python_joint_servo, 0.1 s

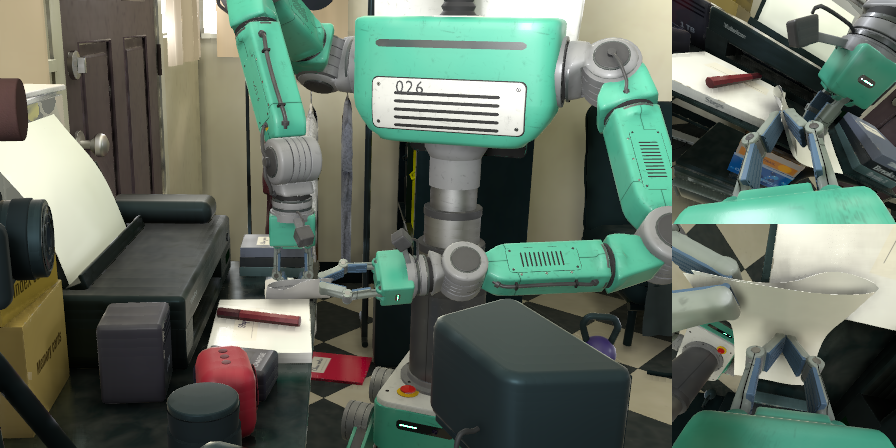R joints 120 2 25 99 -46 -32 27, 493 -144 11, 0 0 -100, 42 -91 0, 0. L joints 41 24 107 95 -3 3 -91, 520 -77 44, 46 -89 -7, -67 -39 64, 3. Torso joints 229. Base. Camera 1575 359 448, -90 -36 -26, -37 93 1
right.servo_j([2.091, 0.034, 0.437, 1.720, -0.799, -0.563, 0.478])
right.gripper.move(0.000)
left.servo_j([0.724, 0.417, 1.872, 1.658, -0.055, 0.048, -1.589])
left.gripper.move(0.003)
torso.move(0.229)
base.move(0.000, 0.000, 0.000)

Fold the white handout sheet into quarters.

right.servo_j([2.084, 0.033, 0.435, 1.717, -0.801, -0.560, 0.477])
left.servo_j([0.739, 0.423, 1.855, 1.688, -0.152, 0.074, -1.670])
left.gripper.move(0.000)
